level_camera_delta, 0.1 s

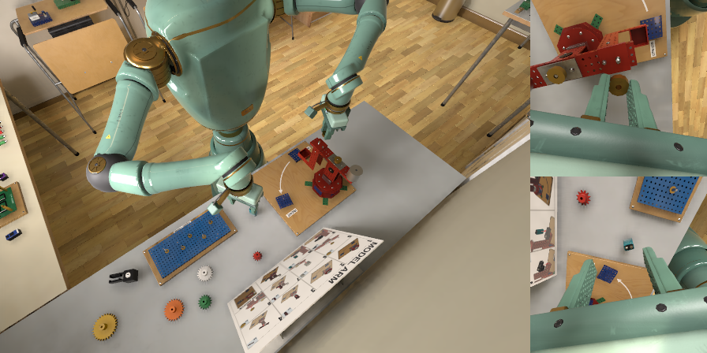R -72 680 291, 0 100 0, -90 0 43, 59. L 193 662 539, -2 100 2, -18 -3 98, 22. Base. Camera 913, -1 87 49, 100 1 0

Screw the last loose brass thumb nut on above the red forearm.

R500500500 L492500499500500500479
